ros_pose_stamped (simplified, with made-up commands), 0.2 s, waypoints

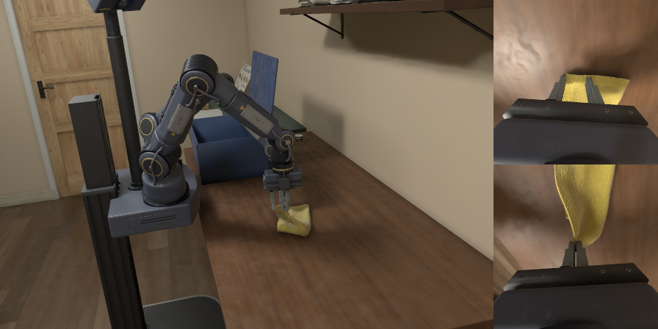R 421 -345 117, 0 0 -100, 98 -21 0, 3. L 463 -141 22, 0 -1 -100, 97 -25 0, 38. Base. Camera 73 -1558 711, 18 93 -33, 97 -22 -8
right_pose: {position: {x: 0.4209, y: -0.3447, z: 0.1167}, orientation: {x: -0.776, y: -0.630, z: 0.001, w: 0.002}}
right_gripper: {position: 0.0026}
left_pose: {position: {x: 0.4626, y: -0.1412, z: 0.0224}, orientation: {x: 0.791, y: 0.612, z: -0.001, w: 0.003}}
left_gripper: {position: 0.0383}
base: {forward: 0.0000, left: 0.0000, turn_left: 0.000}

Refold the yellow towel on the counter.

right_pose: {position: {x: 0.4210, y: -0.3446, z: 0.1167}, orientation: {x: -0.777, y: -0.630, z: 0.001, w: 0.002}}
right_gripper: {position: 0.0022}
left_pose: {position: {x: 0.4626, y: -0.1395, z: 0.0224}, orientation: {x: 0.791, y: 0.612, z: -0.001, w: 0.003}}
base: {forward: 0.0000, left: -0.0001, turn_left: 0.000}
